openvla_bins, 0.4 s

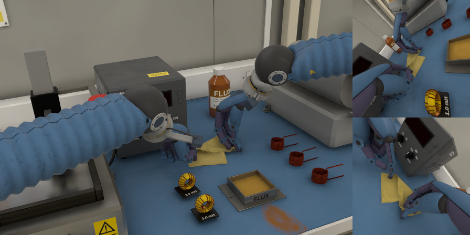R 145 68 886, 9 91 40, -74 -21 64, 9, tips 15 29 144, 23 52 142, 6 54 142, -10 54 137. L 5 127 792, 7 88 47, -33 46 -82, 0, tips 35 -90 107, 30 -118 142, 6 -31 68, -9 -29 62. Camera 463, -5 -90 -43

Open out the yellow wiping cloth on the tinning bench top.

126 128 129 128 128 128 1 128 134 127 128 123 128 128 123 128 128 123 128 128 128 128 128 128 128 0 128 128 128 128 129 128 128 128 128 128 128 128
